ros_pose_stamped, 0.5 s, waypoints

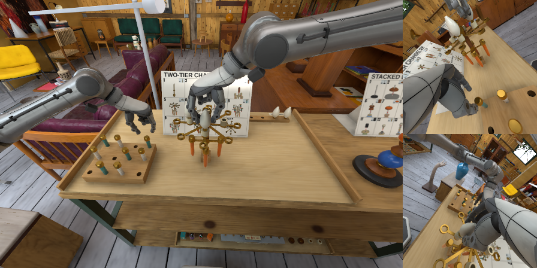R 500 8 1066, -1 -1 -100, 14 99 -1, 26, tips 15 29 134, 26 72 135, 7 70 135, -12 47 60. L 582 246 938, 0 0 -100, -26 97 0, 21, tips 14 -25 135, 16 -78 136, 7 -47 80, -11 -44 71. Base. Camera 138 4 1334, 74 3 -67, 4 -100 0
right_pose: {position: {x: 0.5003, y: 0.0076, z: 1.0664}, orientation: {x: -0.072, y: -0.997, z: 0.004, w: 0.003}}
right_gripper: {position: 0.0255}
right_thumb: {thumb_x: 0.0150, thumb_y: 0.0289, thumb_z: 0.1339}
right_index: {index_x: 0.0263, index_y: 0.0717, index_z: 0.1352}
right_middle: {middle_x: 0.0068, middle_y: 0.0697, middle_z: 0.1347}
right_ring: {ring_x: -0.0116, ring_y: 0.0469, ring_z: 0.0602}
left_pose: {position: {x: 0.5817, y: 0.2456, z: 0.9380}, orientation: {x: -0.130, y: 0.992, z: 0.000, w: 0.000}}
left_gripper: {position: 0.0213}
left_thumb: {thumb_x: 0.0143, thumb_y: -0.0247, thumb_z: 0.1345}
left_index: {index_x: 0.0160, index_y: -0.0776, index_z: 0.1359}
left_middle: {middle_x: 0.0069, middle_y: -0.0469, middle_z: 0.0800}
left_ring: {ring_x: -0.0107, ring_y: -0.0435, ring_z: 0.0709}
base: {forward: 0.0000, left: 0.0000, turn_left: 0.000}

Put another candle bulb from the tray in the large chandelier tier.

right_pose: {position: {x: 0.4989, y: 0.0043, z: 1.0657}, orientation: {x: -0.457, y: -0.889, z: 0.000, w: 0.000}}
right_gripper: {position: 0.0107}
right_thumb: {thumb_x: 0.0160, thumb_y: 0.0498, thumb_z: 0.1279}
right_index: {index_x: 0.0243, index_y: 0.0603, index_z: 0.1323}
right_middle: {middle_x: 0.0068, middle_y: 0.0644, middle_z: 0.1330}
left_pose: {position: {x: 0.5821, y: 0.2460, z: 0.9379}, orientation: {x: -0.130, y: 0.992, z: -0.002, w: 0.001}}
left_thumb: {thumb_x: 0.0140, thumb_y: -0.0248, thumb_z: 0.1345}
left_index: {index_x: 0.0167, index_y: -0.0779, index_z: 0.1358}
left_middle: {middle_x: 0.0067, middle_y: -0.0470, middle_z: 0.0795}
left_ring: {ring_x: -0.0107, ring_y: -0.0437, ring_z: 0.0705}
base: {forward: 0.0001, left: 0.0001, turn_left: -0.001}
